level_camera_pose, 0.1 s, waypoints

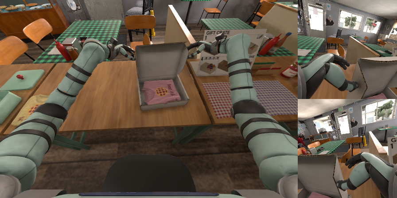R 220 309 528, -82 58 0, 0 0 100, 48, tips 12 9 104, 18 70 105, 4 70 105. L -85 308 503, 81 57 14, 17 0 -99, 48, tips 12 -9 104, 18 -70 105, 3 -70 105. Base. Head 0 47. Camera 542, 0 82 57, 100 0 0
R555577382418558500500500600048t500500500i500500500m500500500 L479577376581557514517500401048t500500500i500500500m500500500 B500500500 E500500

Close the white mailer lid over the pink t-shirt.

R554577381418557500500500600048t501501500i500501499m500501500 L480577375581557514517500402049t501501500m500499500 B500499500
